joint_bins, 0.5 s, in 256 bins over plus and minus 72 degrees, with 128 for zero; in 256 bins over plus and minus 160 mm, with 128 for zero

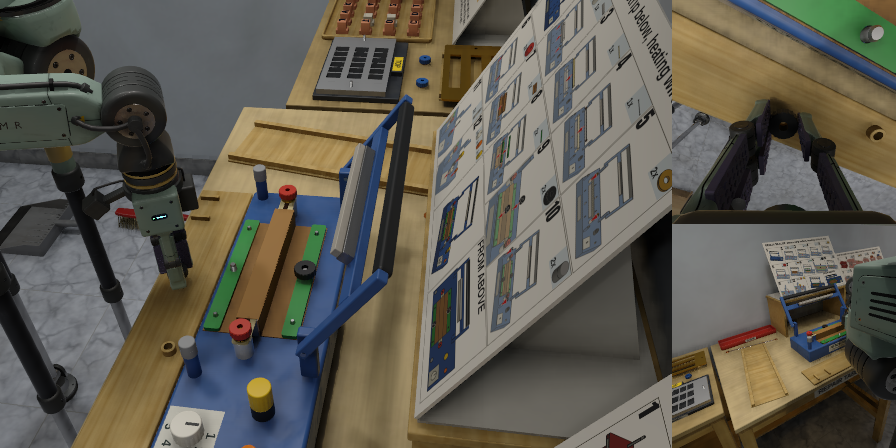R joints 113 106 -83 137 106 -82 0, 466 -213 48, 0 0 -100, 42 -91 0, 25. Torso joints 607. Base. Camera 793 -821 660, -13 76 -64, 99 14 -4

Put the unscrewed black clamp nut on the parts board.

127 127 126 128 126 129 129 1 128 128 128 128
